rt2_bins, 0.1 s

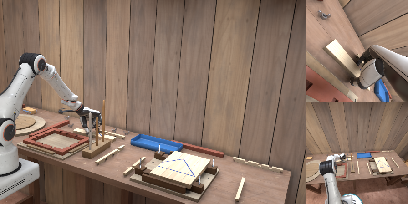R 765 -2 21, 1 -40 -91, 100 3 0, 34, tips 21 28 177, 21 105 178, 9 61 105, -14 57 94, -30 56 85. Base. Camera -838 -1118 790, 88 39 -27, 42 -90 6

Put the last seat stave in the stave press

0 128 128 128 128 128 128 200 128 133 128 128 124 128 128 128 128 128 128 128 128 128 128 128 128 128
